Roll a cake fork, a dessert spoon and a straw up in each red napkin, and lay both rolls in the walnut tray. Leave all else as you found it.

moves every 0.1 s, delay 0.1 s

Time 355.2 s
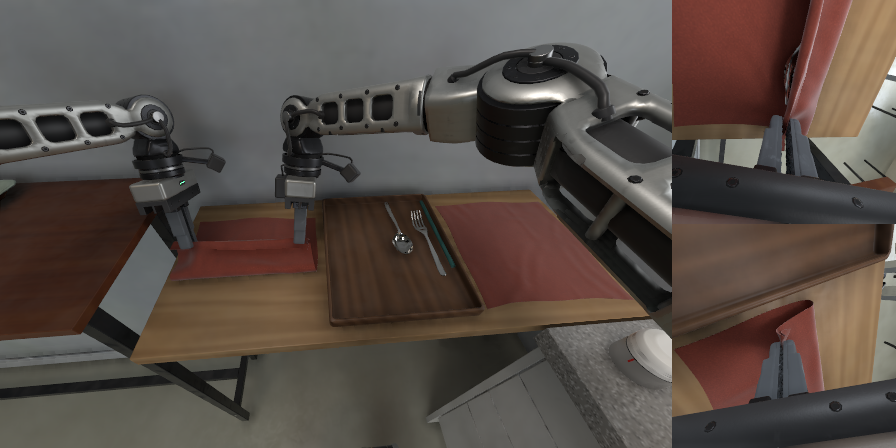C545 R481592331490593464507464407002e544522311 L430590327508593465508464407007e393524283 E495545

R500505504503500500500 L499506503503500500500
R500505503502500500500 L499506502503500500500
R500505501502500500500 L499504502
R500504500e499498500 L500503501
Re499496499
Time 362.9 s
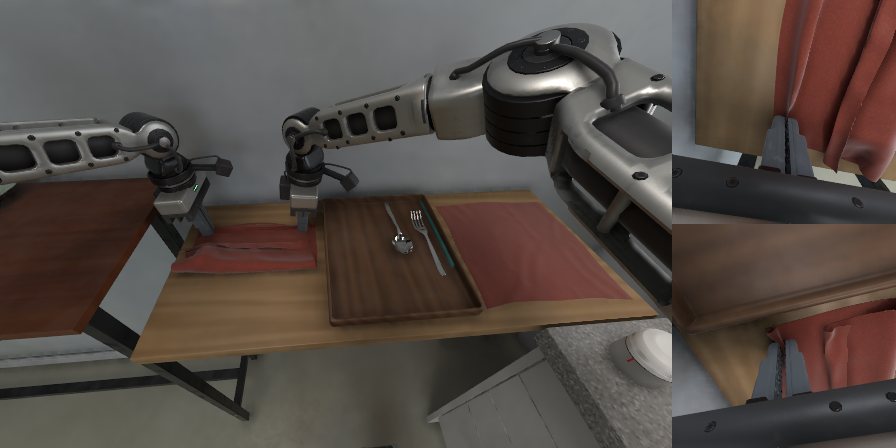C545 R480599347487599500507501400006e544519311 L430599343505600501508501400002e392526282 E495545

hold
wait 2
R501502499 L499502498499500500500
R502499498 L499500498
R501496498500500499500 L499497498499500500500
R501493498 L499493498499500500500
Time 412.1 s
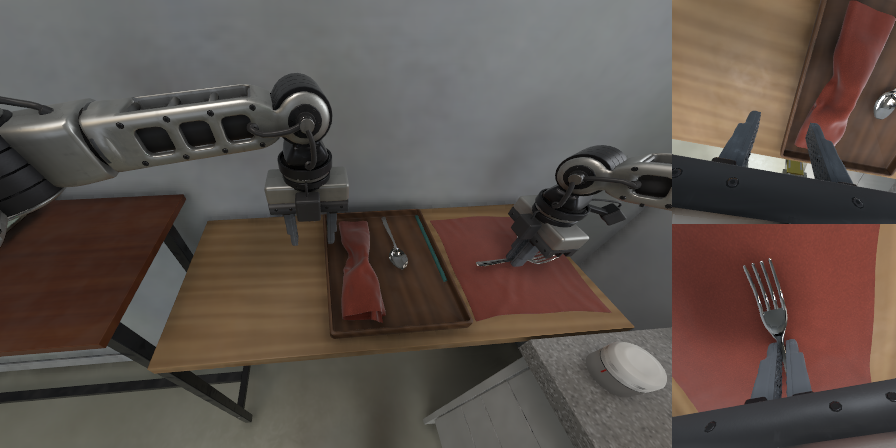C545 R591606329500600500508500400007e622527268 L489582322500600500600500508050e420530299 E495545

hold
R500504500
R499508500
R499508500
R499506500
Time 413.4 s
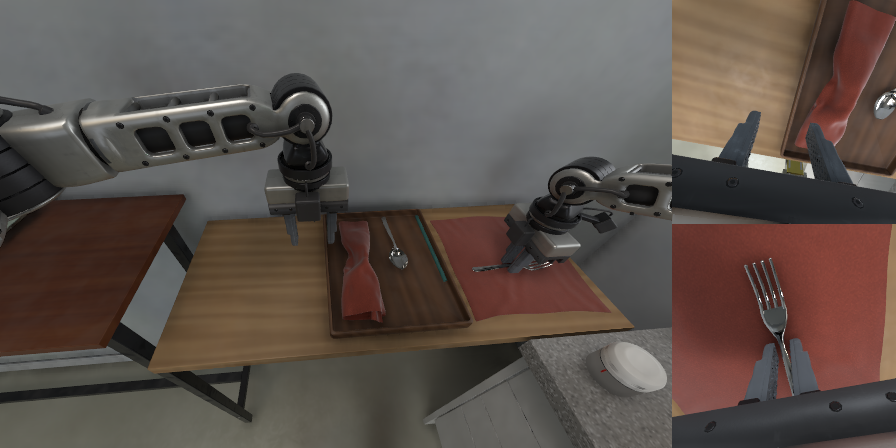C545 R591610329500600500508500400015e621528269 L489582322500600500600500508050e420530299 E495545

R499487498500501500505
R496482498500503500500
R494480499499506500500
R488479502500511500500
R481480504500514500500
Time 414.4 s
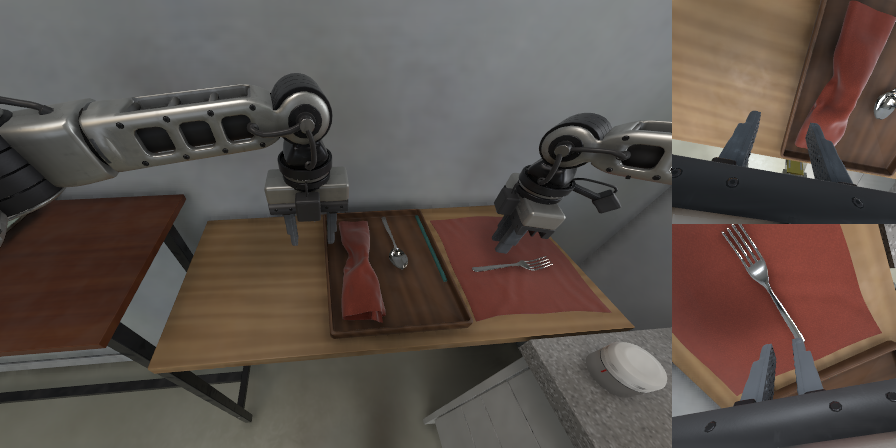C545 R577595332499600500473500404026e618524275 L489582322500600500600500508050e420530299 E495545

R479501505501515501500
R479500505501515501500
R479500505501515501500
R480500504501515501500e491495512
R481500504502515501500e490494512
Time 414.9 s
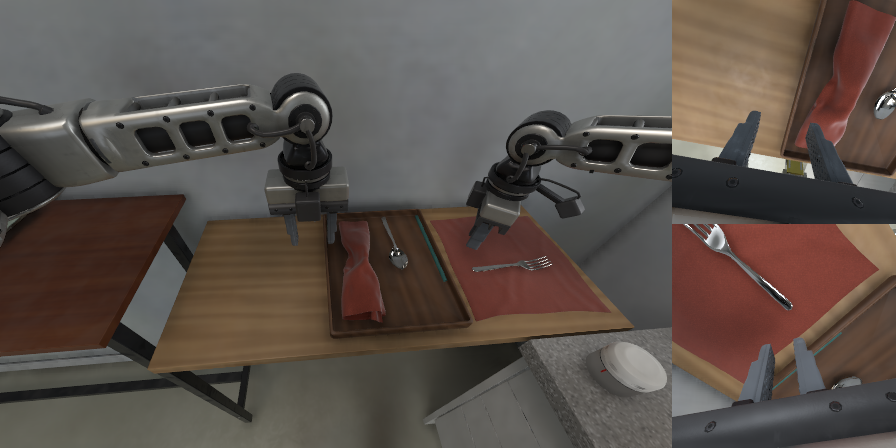C545 R565595334499600502446501416022e613522282 L489582322500600500600500508050e420530299 E495545

R480500505502515500500
R479500505501515500500
R478500505501515501500
R479499505501515501504
R480499506501515501500
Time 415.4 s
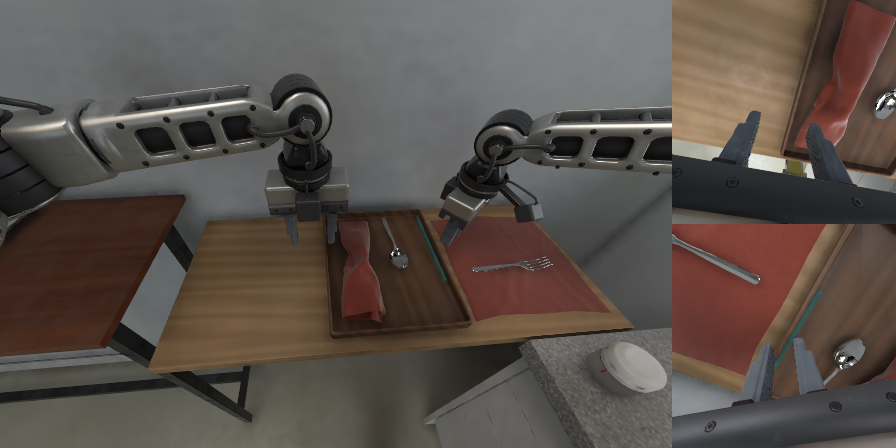C545 R554595337499600505425502434022e607521290 L489582322500600500600500508050e420530299 E495545

R479500506501515501500
R479500505501515501500
R479499505502515501500
R479500505502515501500
R479501505501515501503
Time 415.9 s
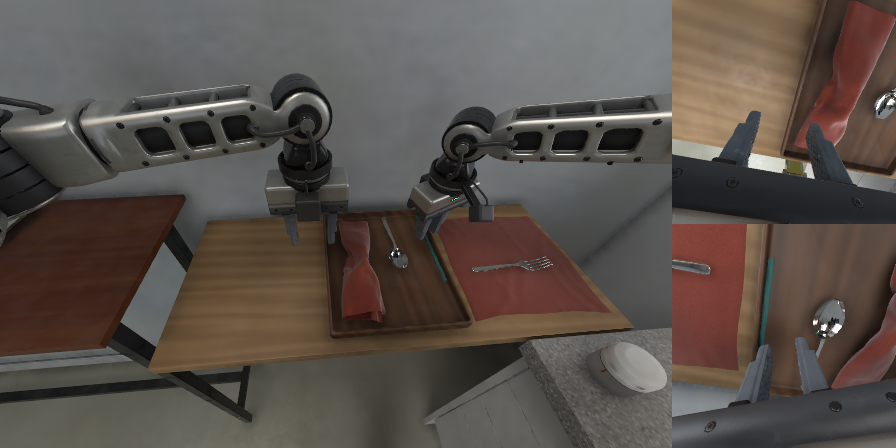C545 R542595340499600508409503459026e599520296 L489582322500600500600500508050e420530299 E495545

R480504507501515501500
R482507508501514501494
R483511508501513502500e483502511
R485512508501512502500
R488511506501509501500
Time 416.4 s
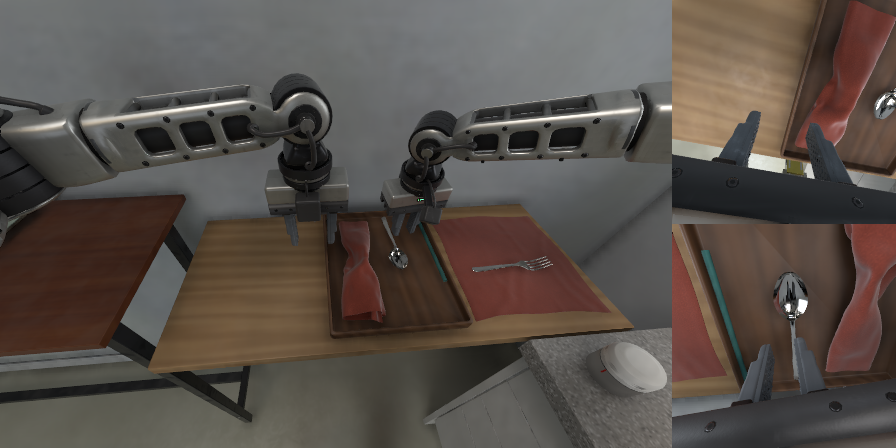C545 R532598344499600510401501484023e590521303 L489582322500600500600500508050e420530299 E495545

R492508505501506500500
R497504503
R499501501500501501500
hold
R500500500500500500500
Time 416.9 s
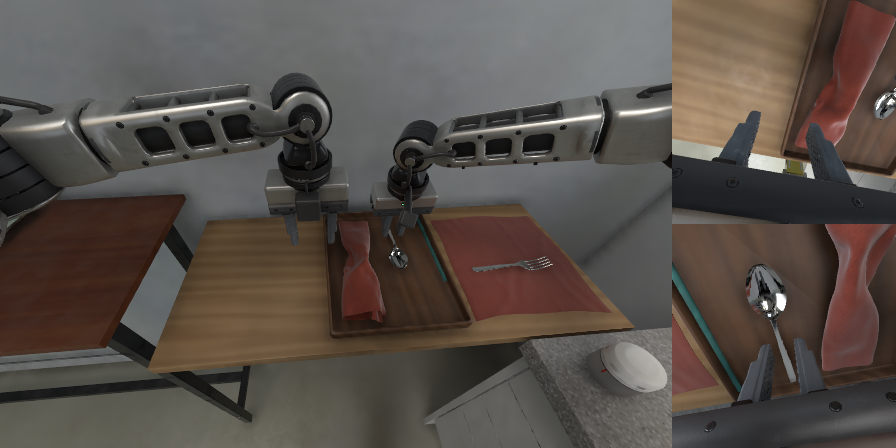C545 R529601345499599510400500493023e588522304 L489582322500600500600500508050e420530299 E495545

R501501500500500500503
R503506499
R505511498
R504513497500500500496
R503512498500500500494
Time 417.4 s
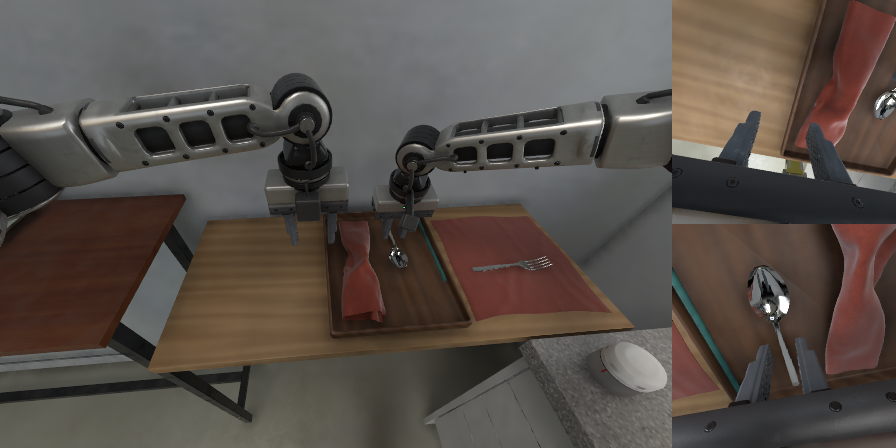C545 R531604345499599510400500493025e589524304 L489582322500600500600500508050e420530299 E495545

R502509500
R501507500
hold
R500501500
R500500500500500500494
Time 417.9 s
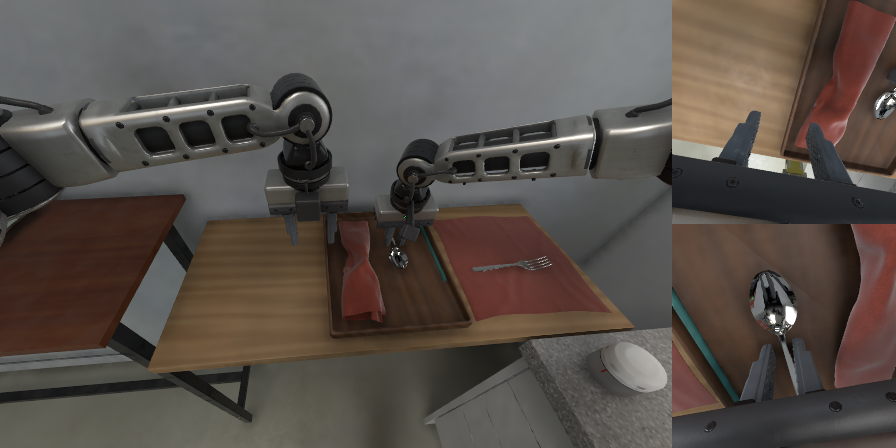C545 R531608345499599510400500493020e589526304 L489582322500600500600500508050e420530299 E495545

hold
R500500500500500500495
hold
R500500500500500500497
hold
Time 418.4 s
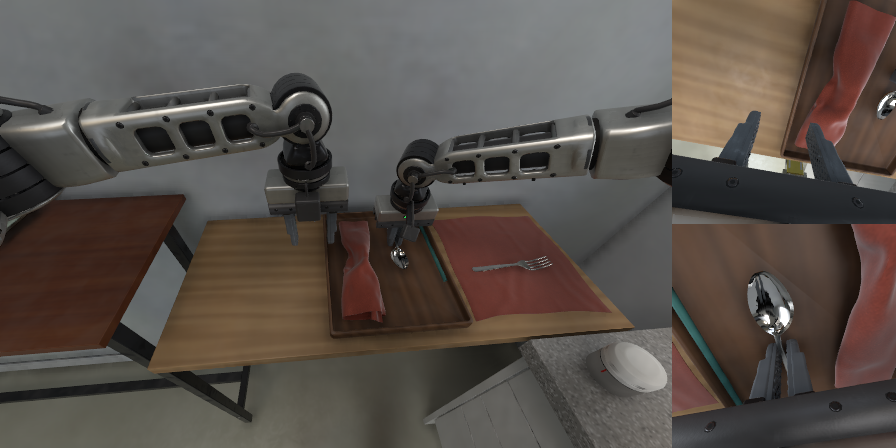C545 R531608345499599510400500493005e589526304 L489582322500600500600500508050e420530299 E495545

hold
hold
R500500500500500500497
R500500500500500500504
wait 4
R500493500
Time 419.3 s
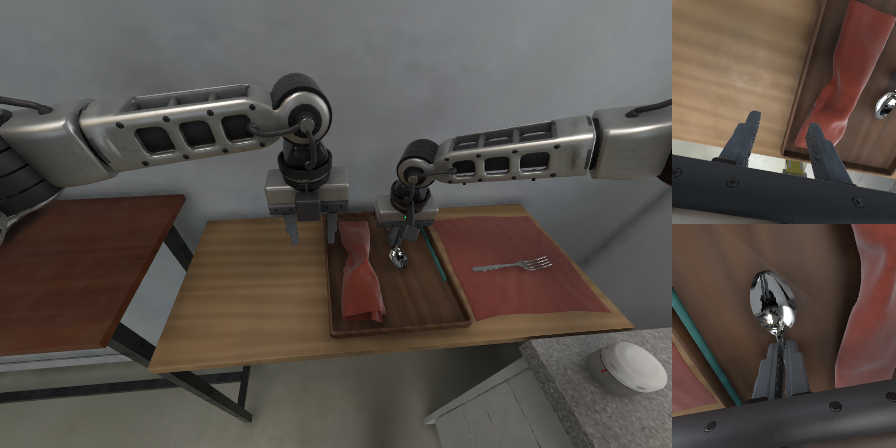C545 R531608345499599510400500493005e589526304 L489582322500600500600500508050e420530299 E495545

R500485500500499500500
R501480500500498499500
R505478498500496499500
R514478496500491500500
R522481493500487500500
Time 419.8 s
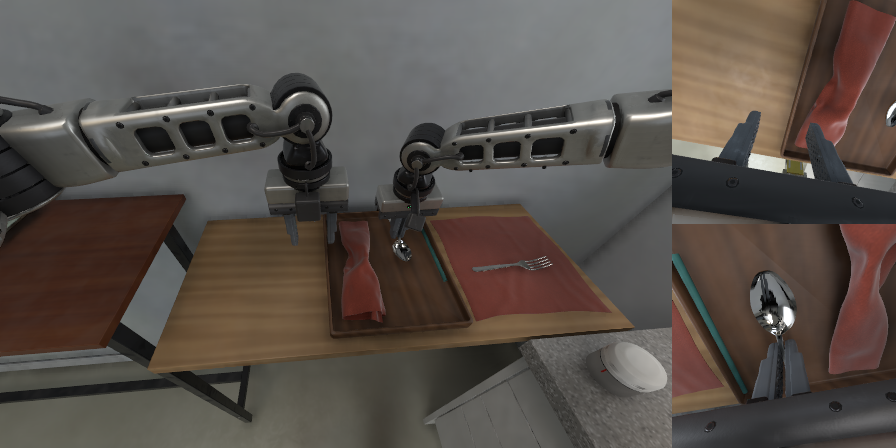C545 R533599344499599511401500487005e593521301 L489582322500600500600500508050e420530299 E495545

R529486491500485500500
R531491491500484500500
R528496492500485500500e523498480
R525499494500485500500
R523500495499485500500
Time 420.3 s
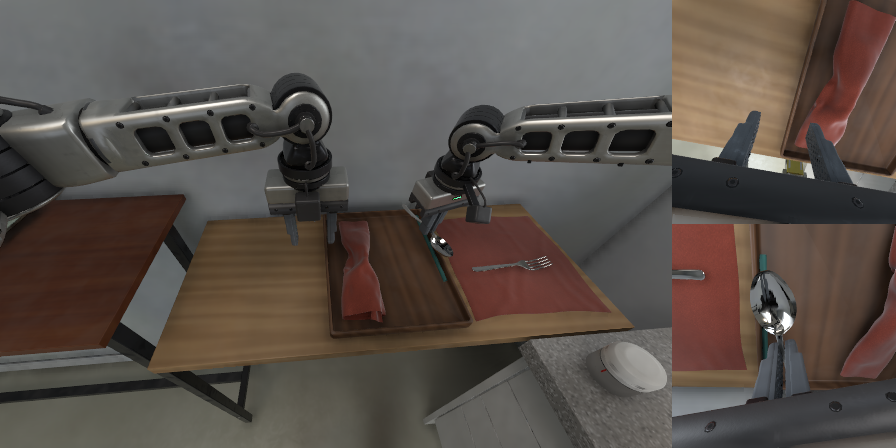C545 R548594340496599511408500460005e606520290 L489582322500600500600500508050e420530299 E495545

R522500495499485500500
R520499495500485500500
R518500494500484499500
R518500495500484499500
R519501496500485500500
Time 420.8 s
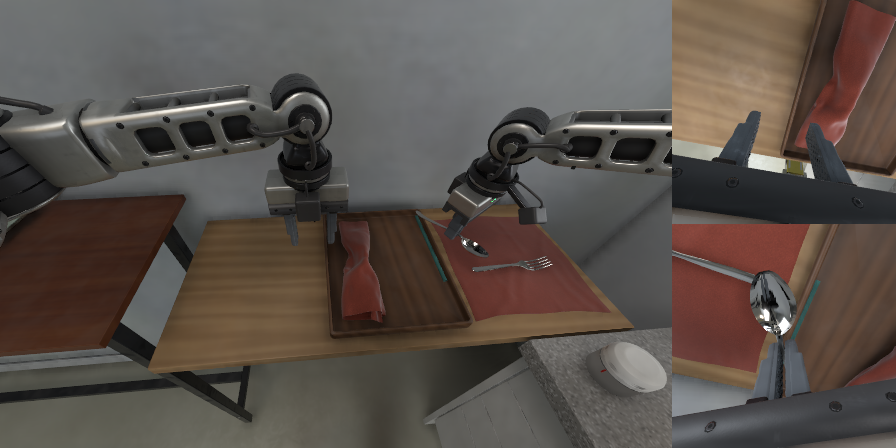C545 R559594337494599508424500435005e613522282 L489582322500600500600500508050e420530299 E495545

R519501496500485500500
R519501496500485500500
R519501496500485500500
R519501496500485500500
R519501497500485500500
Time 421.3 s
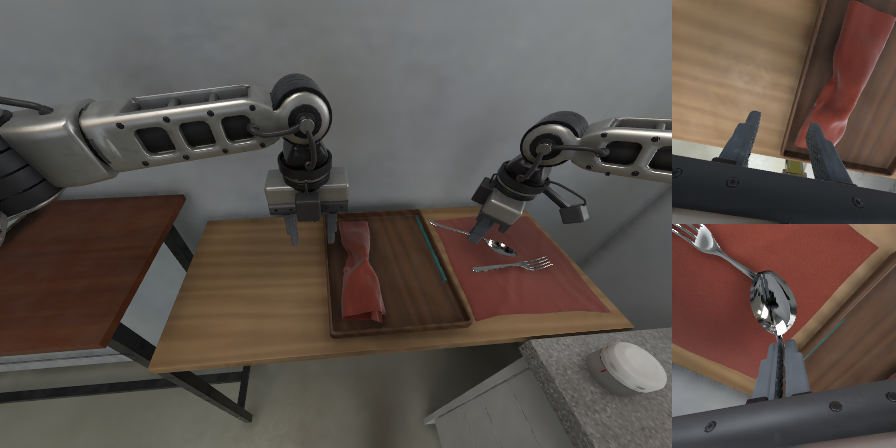C545 R570594335491599506446500416005e618525275 L489582322500600500600500508050e420530299 E495545

R519501498500485500500
R519502497500485499500
R519502496500484499500
R519502495500484500500
R519502495499485500500
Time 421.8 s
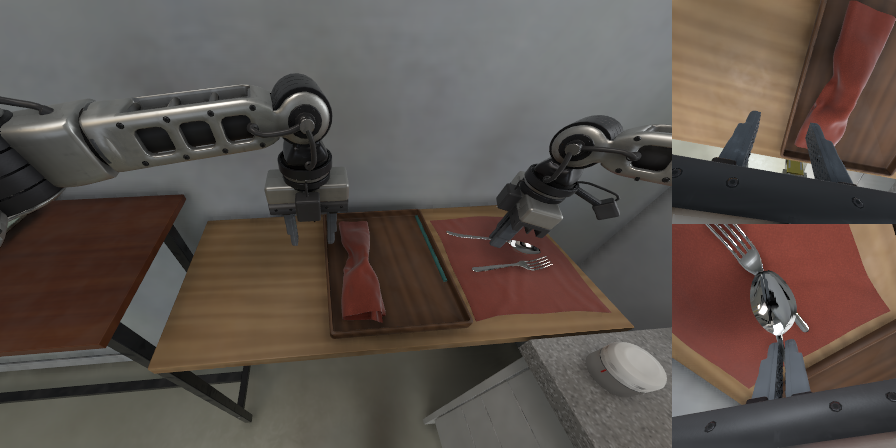C545 R580595333490599504473501404005e622527269 L489582322500600500600500508050e420530299 E495545

R518505495499485500500
R516508495500485500500
R515512495500486500500
R514515496500488500500
R511513497500491500500
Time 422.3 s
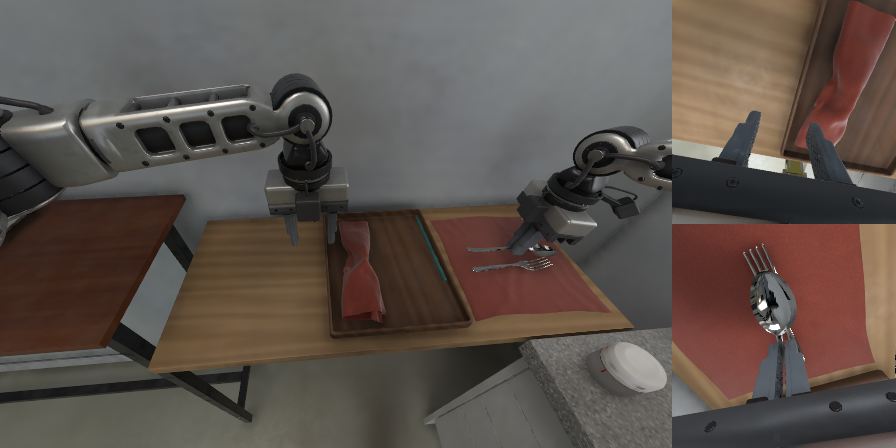C545 R589600330489599500500500400005e623529265 L489582322500600500600500508050e420530299 E495545

R507508498500493499500
R503504499
hold
hold
hold
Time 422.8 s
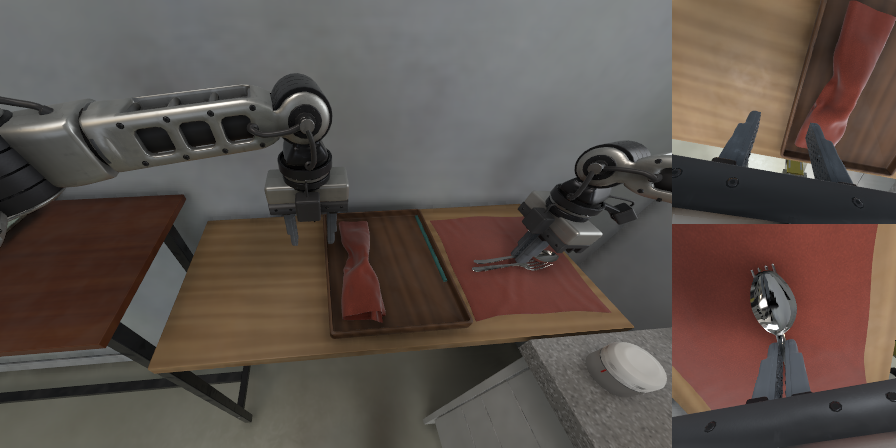C545 R592603329490599499508500400005e623529265 L489582322500600500600500508050e420530299 E495545

R500501501
R501503501
R502505501
R501505500
R500505499
R500505500e499498501
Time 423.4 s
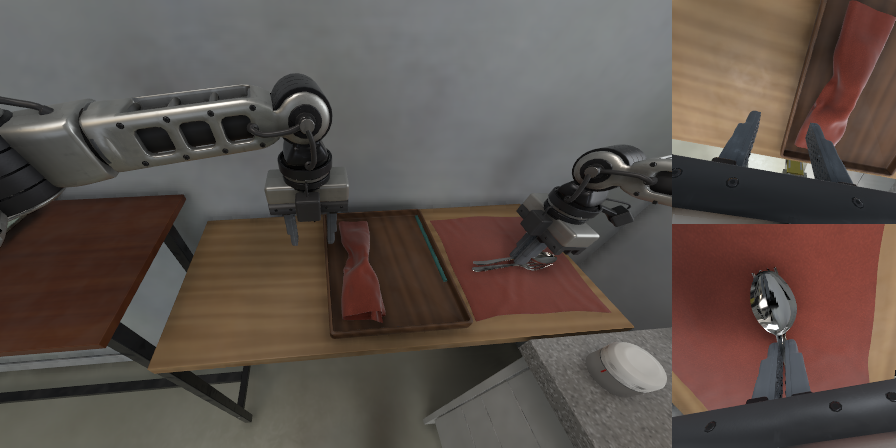C545 R592605330490599499508500400005e623530266 L489582322500600500600500508050e420530299 E495545

R500505500e499498501
R500503500501500501500e500500500
R500503500
R501502500500500500500
R501502500
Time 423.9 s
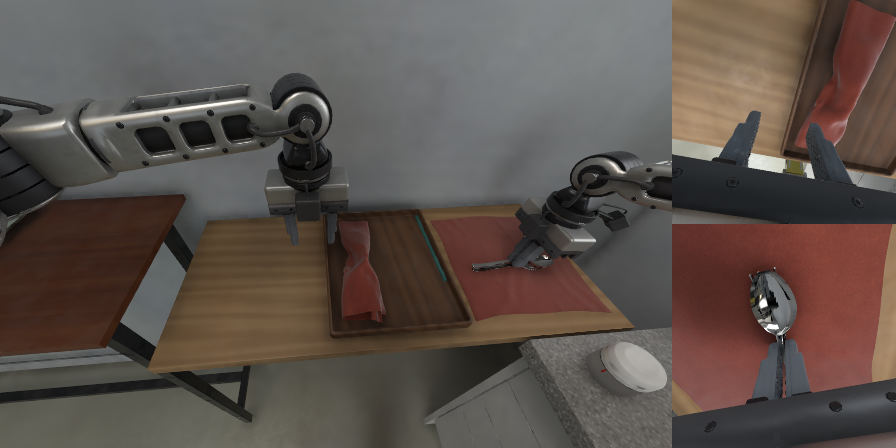C545 R592607330489599500508501400005e623529266 L489582322500600500600500508050e420530299 E495545

hold
hold
hold
hold
R500501499500500500514
R500501499500500500509
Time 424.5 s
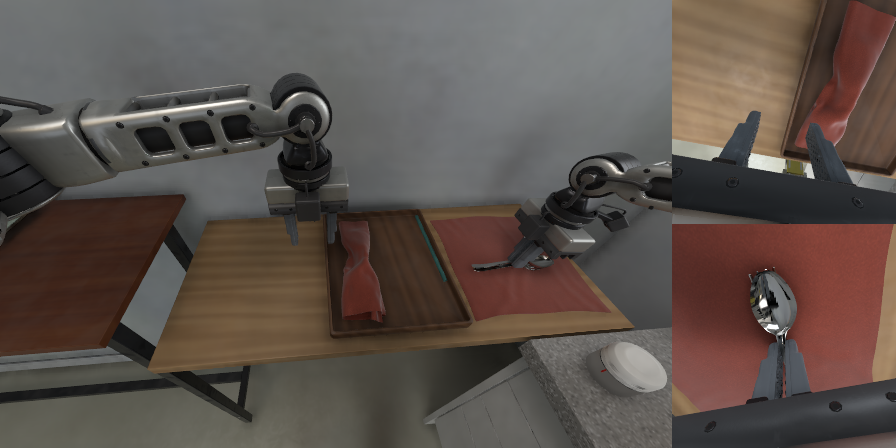C545 R593608330489599500508500400014e623529266 L489582322500600500600500508050e420530299 E495545

hold
hold
hold
hold
hold
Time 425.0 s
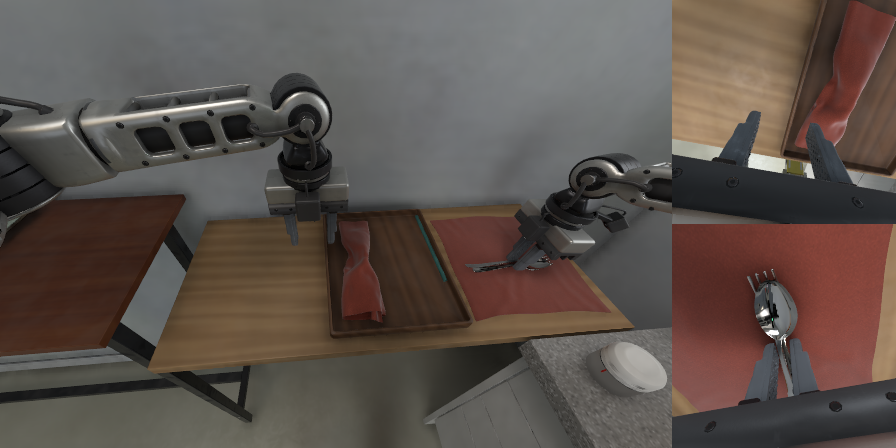C545 R593608329489599499508500400014e623529266 L489582322500600500600500508050e420530299 E495545

hold
R499492500
R499484500500500500503
R498479500500498500500
R496478500500495500504
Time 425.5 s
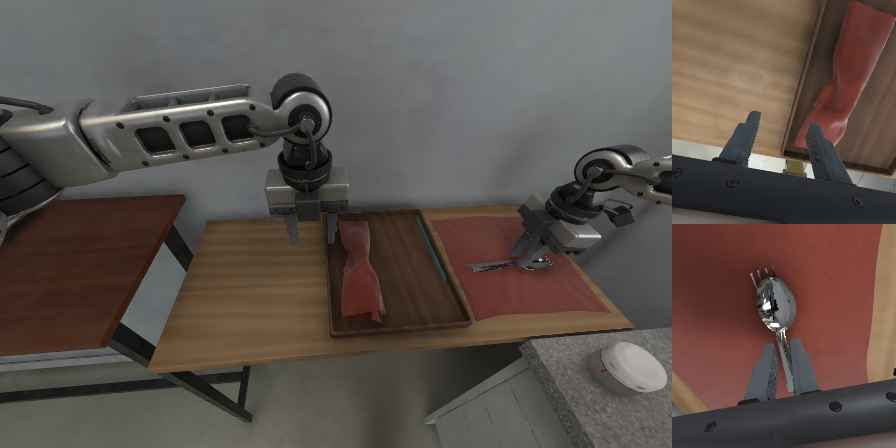C545 R592602329489599499509500400017e623529265 L489582322500600500600500508050e420530299 E495545

R489479502501491499500
R482482504501487498500
R478487506501485498500
R477492507501484498503
R479497505501484499500e493493514
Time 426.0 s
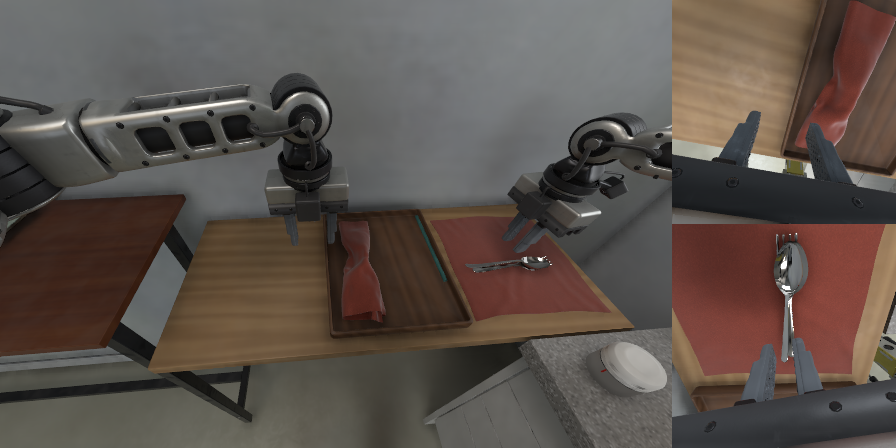C545 R583593332493600499533502405022e621526270 L489582322500600500600500508050e420530299 E495545

R481500504501485499500
R483500504501485499500
R483500504500485499500
R483500505500485500500
R483500505501485500500
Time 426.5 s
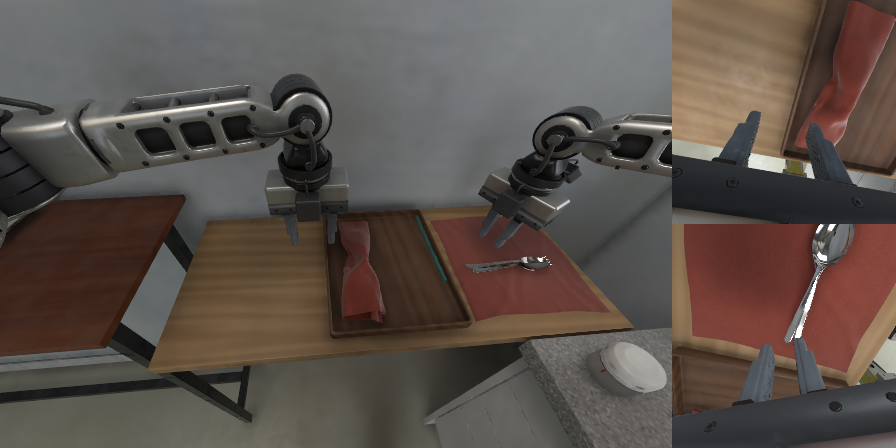C545 R573593334494600498558502419022e617524277 L489582322500600500600500508050e420530299 E495545

R484500504501485499500
R484500504501485499505
R484501505501485499500
R485501505501485499500
R485500505500485499497e490496512
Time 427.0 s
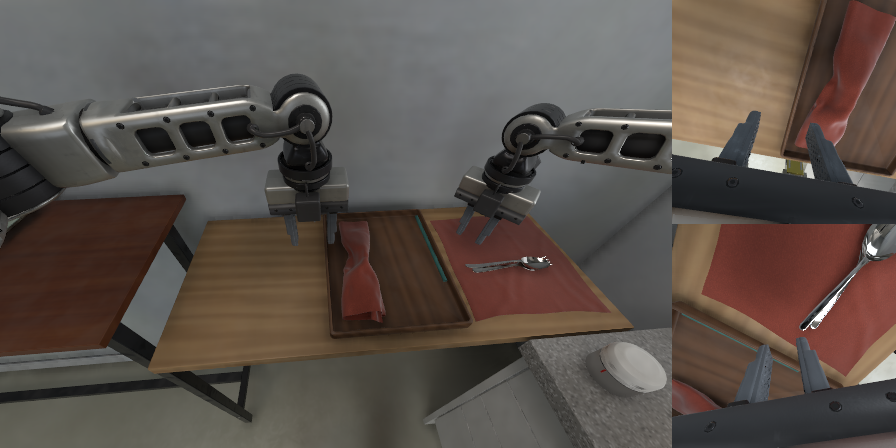C545 R564594336497600499579502439027e612523284 L489582322500600500600500508050e420530299 E495545

R485500505500485500500e489494512
R485500505501485500500e490497511
R486501505501485499500
R488501505501485499500
R488501505501485499500
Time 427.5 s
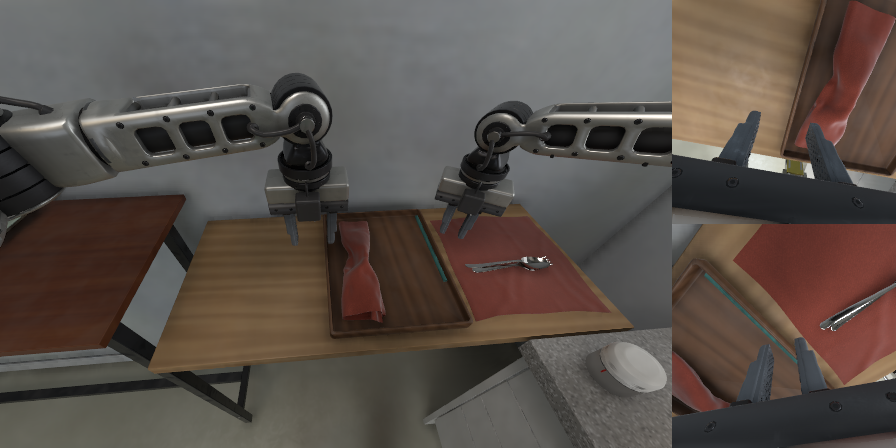C545 R557594339498600499593501464024e607522290 L489582322500600500600500508050e420530299 E495545

R487501505500485499504
R486502505500485499500
R486504506501484500500
R488508507501485500500
R490513506500486500500
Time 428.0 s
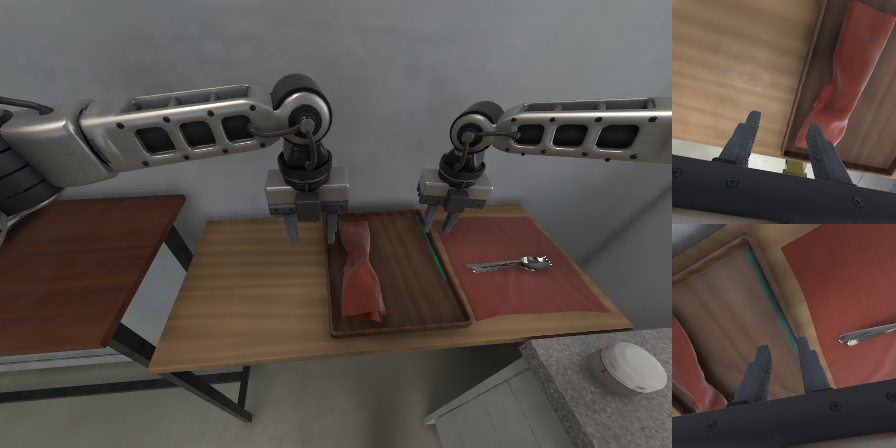C545 R549596342500600500600500492028e601523295 L489582322500600500600500508050e420530299 E495545

R491517505500488500500
R493515504500491500500
R496510503500494500503
R497505501
R499502500500499500496
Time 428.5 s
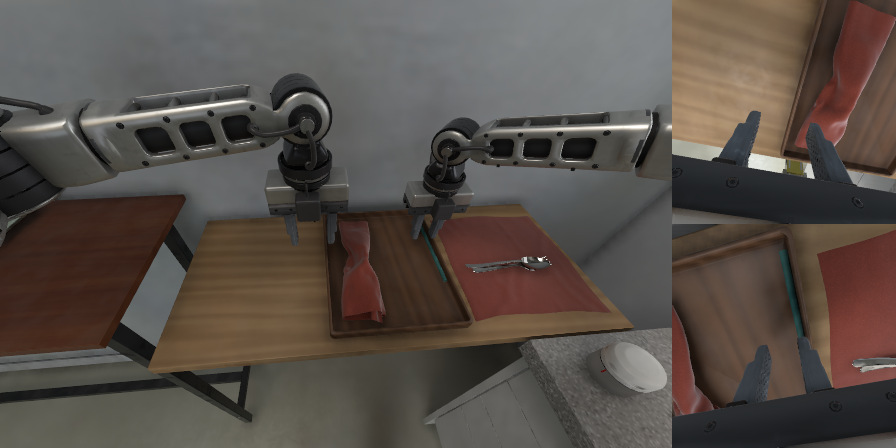C545 R546603344500600499600500508031e597526298 L489582322500600500600500508050e420530299 E495545

R500500500
hold
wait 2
R501505500
R502510500
R502511499
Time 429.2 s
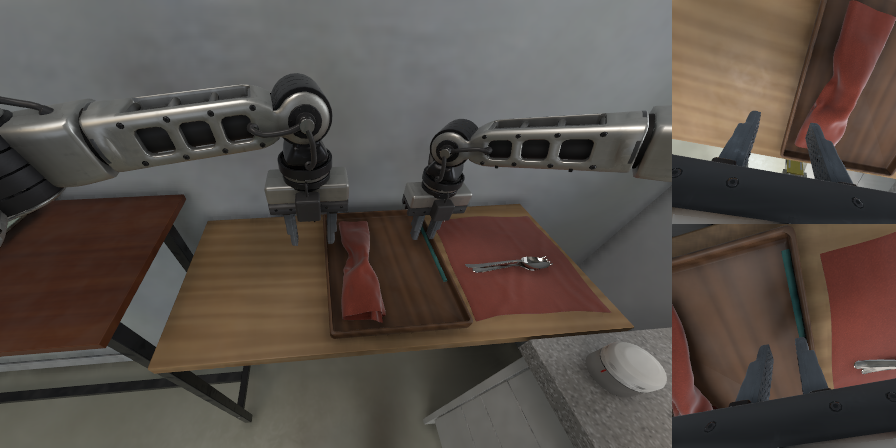C545 R546604344500600499600500508026e597527299 L489582322500600500600500508050e420530299 E495545

R501509499
R500506499
R500504500
hold
hold
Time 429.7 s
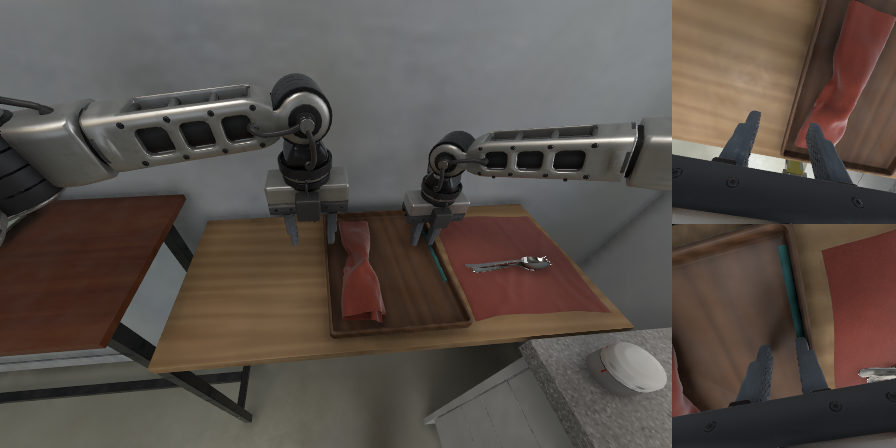C545 R547608344500600499600500508026e597528299 L489582322500600500600500508050e420530299 E495545

hold
hold
R500501500
R500502500
R500502500
R500502499
R500503499
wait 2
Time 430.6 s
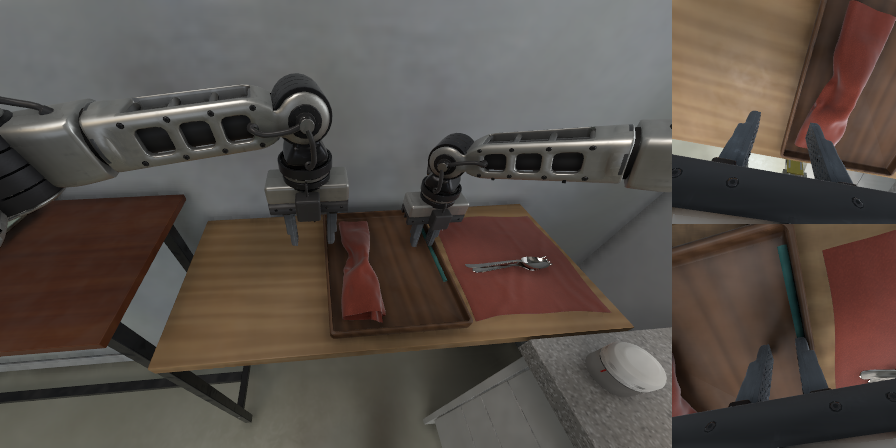C545 R547608344500600500600500508026e597529299 L489582323500600500600500508050e420530299 E495545

R499502499
R498502499
R496502499
R495502499
R495502499
R496502499
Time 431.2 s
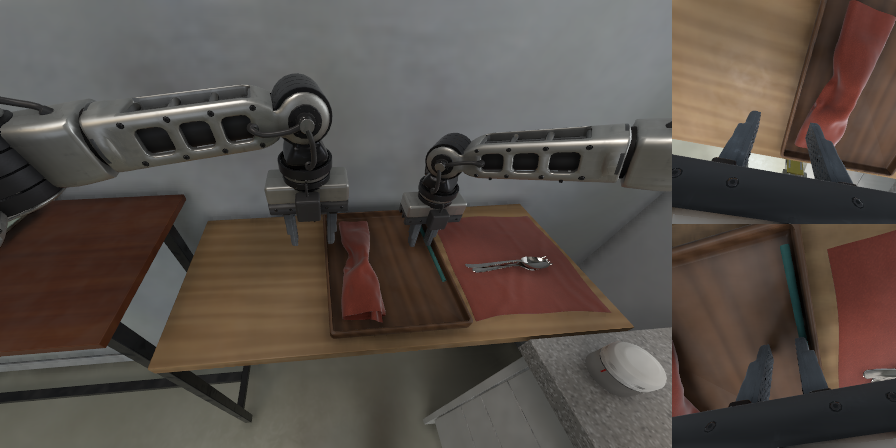C545 R545608344500600500600500508026e596529300 L489582322500600500600500508050e420530299 E495545

R496502499
R496502499
R497502499
hold
hold
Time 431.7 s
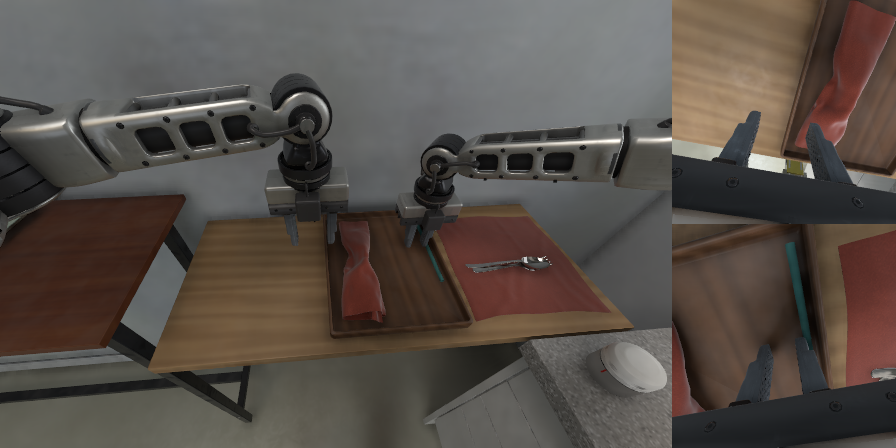C545 R543609343500600499600500508026e595529300 L489582322500600500600500508050e420530299 E495545

hold
hold
R500497500
R500494500
R502493500
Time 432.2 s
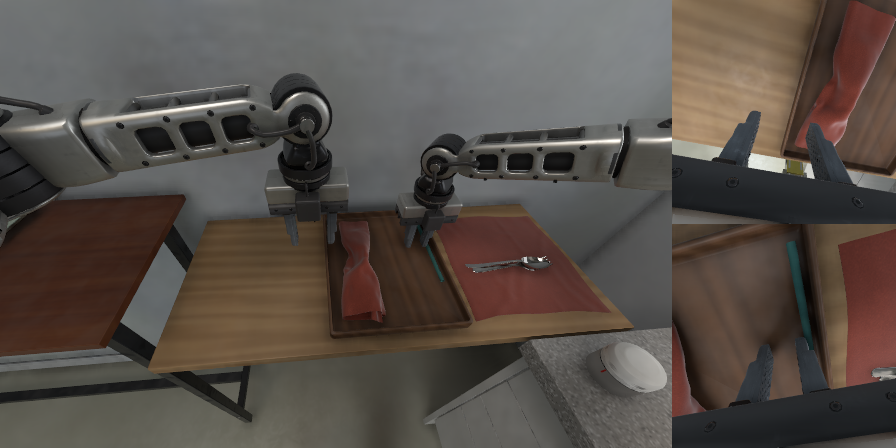C545 R543608343500600499600500508026e595528300 L489582322500600500600500508050e420530299 E495545

R506495500
R508497501
R508499501
R506501501
R503502500
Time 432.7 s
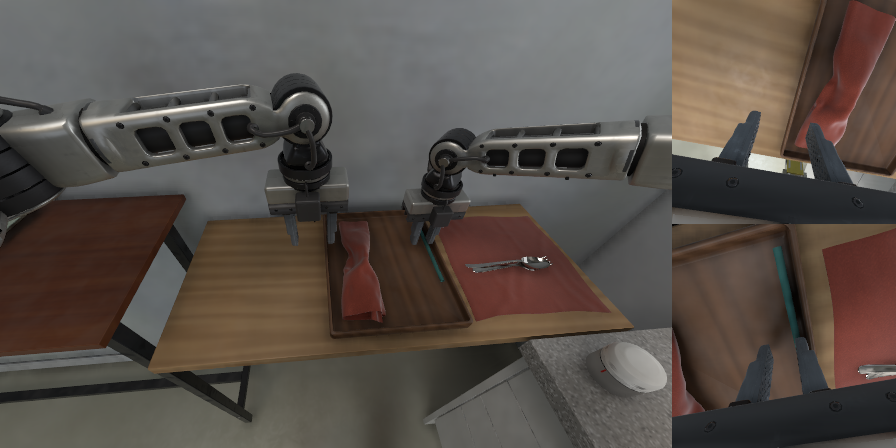C545 R547606344500600499600500508026e598528298 L489582322500600500600500508050e420530299 E495545

R501502500
hold
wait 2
R501502500
R501504500
R501505500
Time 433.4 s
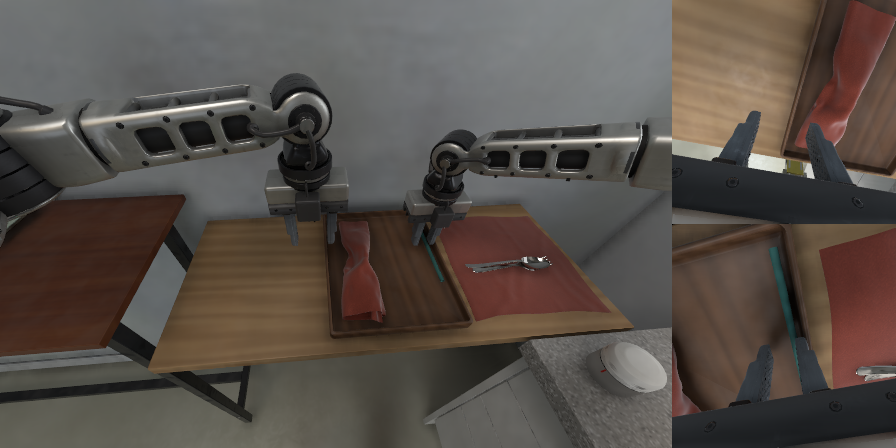C545 R547607344500600499600500508025e598528298 L489582322500600500600500508050e420530299 E495545

R500505500
R500505500
R500504500
R499505500
hold
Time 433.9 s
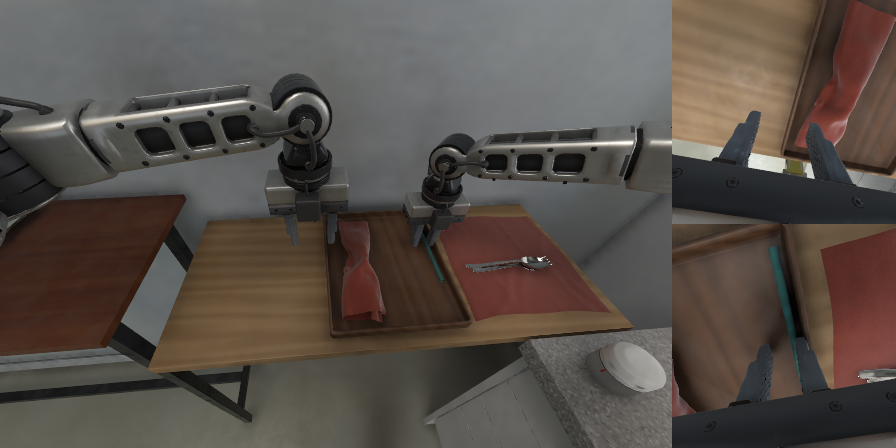C545 R547608344500600500600500508026e597529299 L489582323500600500600500508050e420530299 E495545

R501501500
hold
hold
hold
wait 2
R501500500
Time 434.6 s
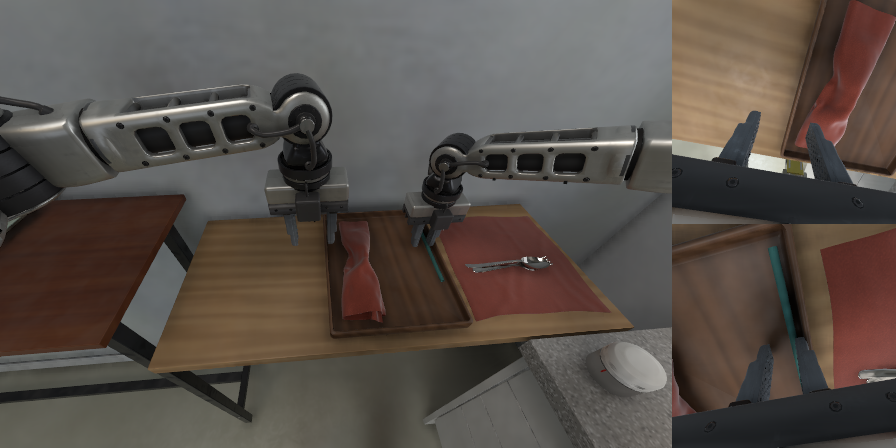C545 R547608344500600499600500508026e598529299 L489582322500600500600500508050e420530299 E495545

R501498501
hold
R501498501
R501499500
R501501500
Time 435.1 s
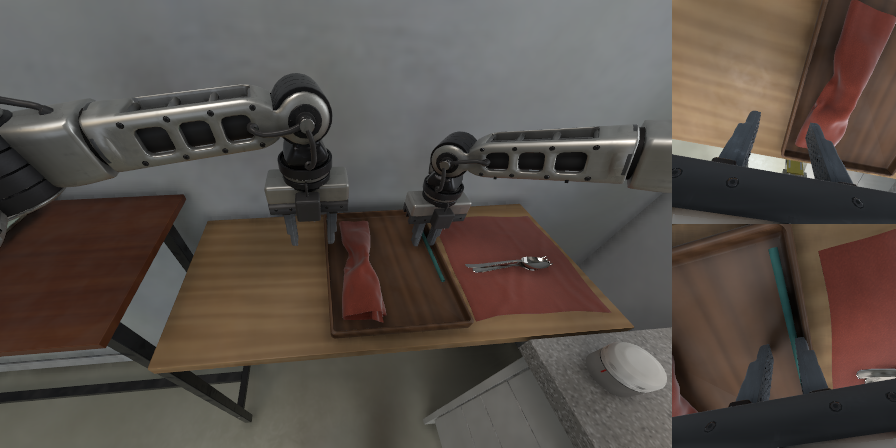C545 R548608344500600499600500508026e598529298 L489582322500600500600500508050e420530299 E495545

R501503500
R501504500
R501504500
R501504500
R500505500500500500500
R499506499
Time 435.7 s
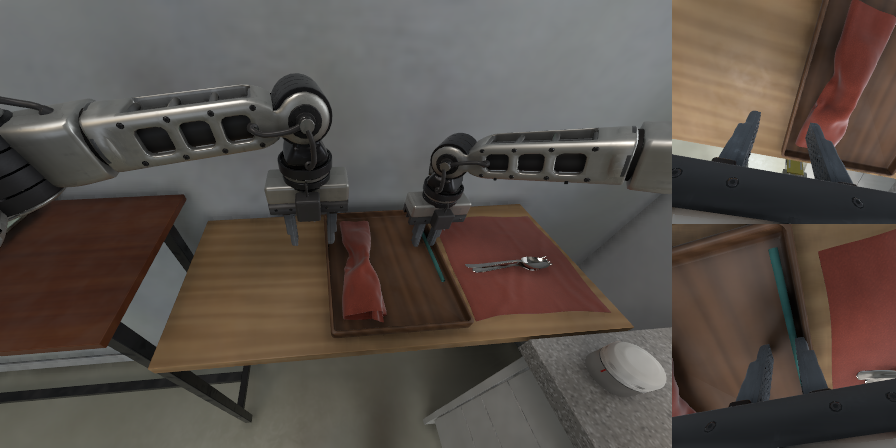C545 R548608344500600500600500508025e598529299 L489582323500600500600500508050e420530299 E495545

R500501501
hold
hold
R500501500
hold
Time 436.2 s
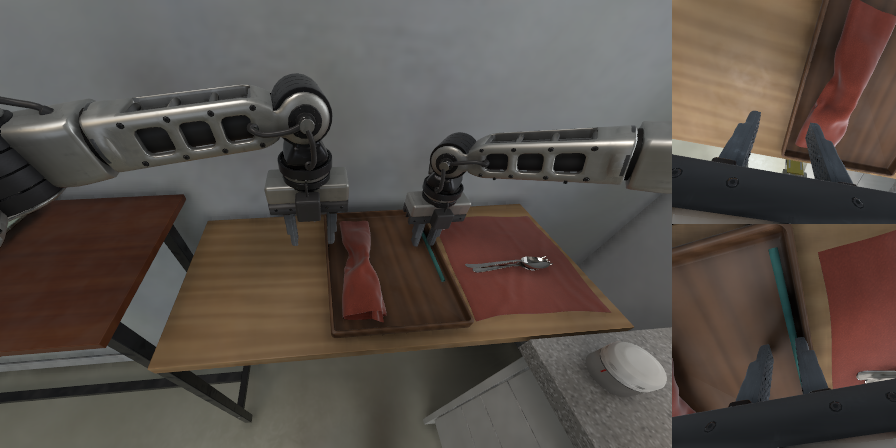C545 R548608344500600500600500508026e598529298 L489582322500600500600500508050e420530299 E495545

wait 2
R499501500
R497501500
R496502500
R496502499
R496502499
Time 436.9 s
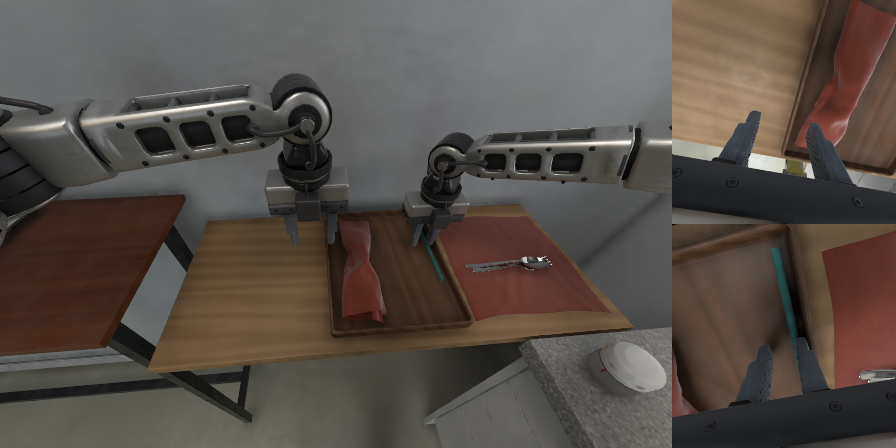C545 R546608344500600500600500508026e597529299 L489582323500600500600500508050e420530299 E495545

R496501499
R496502499
R496502499
hold
R499502500
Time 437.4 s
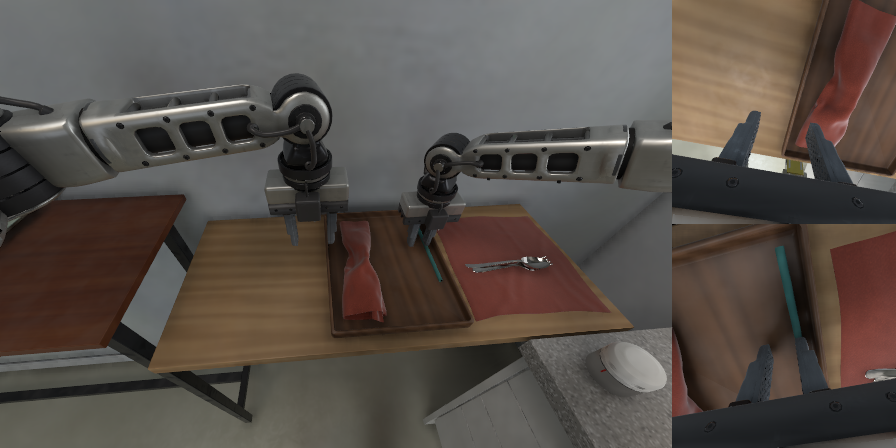C545 R545608344500600500600500508026e596529299 L489582322500600500600500508050e420530299 E495545

hold
hold
R500500500
R501499500
R501499499
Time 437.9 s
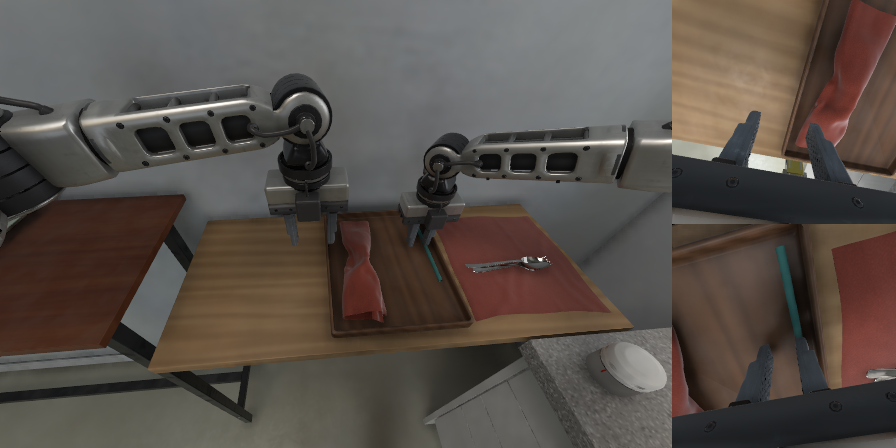C545 R545608344500600500600500508026e596529299 L489582322500600500600500508050e420530299 E495545

R503498499
R504498500
R505498500
R505499499
R503501499
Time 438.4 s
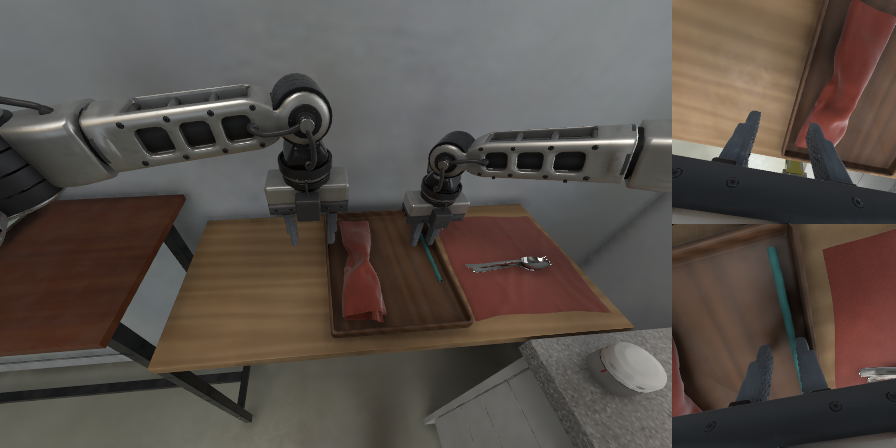C545 R547607343500600500600500508026e598529298 L489582322500600500600500508050e420530299 E495545

R501503500
R500504500
R500504500
R500503500
R500502501
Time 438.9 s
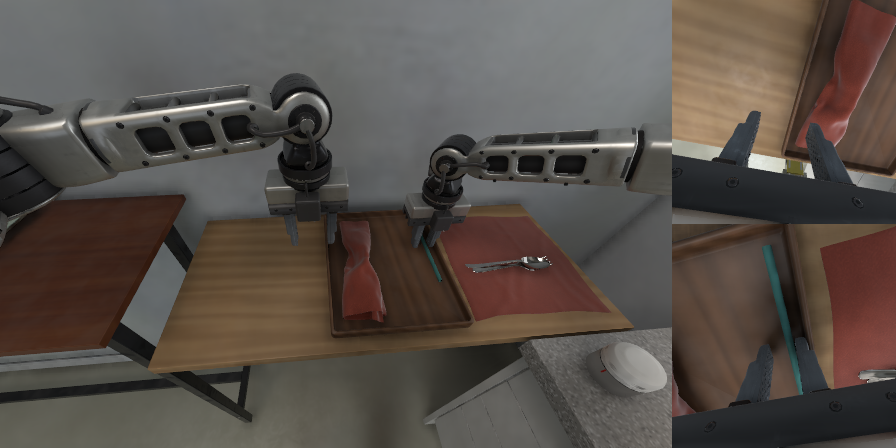C545 R547609343500600500600500508026e598529298 L489582322500600500600500508050e420530299 E495545

R500502501
R499502500
hold
hold
R500501500500500500497
